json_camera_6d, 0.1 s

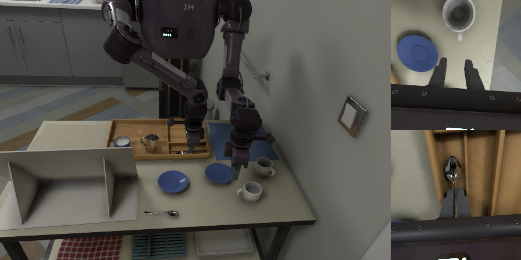R -18 91 1141, -8 81 59, -11 -59 80, 4. L 127 139 914, -7 81 59, -5 58 -81, 30. Base. Camera 758, 7 -81 -58
{"right": {"position": [-0.018, 0.091, 1.141], "rotation": [-0.991, 0.003, -0.132, -0.109, -0.590, 0.800], "gripper": 0.004}, "left": {"position": [0.127, 0.139, 0.914], "rotation": [0.996, 0.084, 0.004, -0.046, 0.584, -0.811], "gripper": 0.030}, "base": [0.000, 0.000, 0.000]}

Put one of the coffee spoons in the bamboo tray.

{"right": {"position": [-0.019, 0.091, 1.142], "rotation": [-0.991, 0.005, -0.136, -0.113, -0.591, 0.799], "gripper": 0.019}, "left": {"position": [0.127, 0.139, 0.914], "rotation": [0.997, 0.083, 0.003, -0.046, 0.584, -0.810], "gripper": 0.030}, "base": [0.000, 0.000, 0.000]}
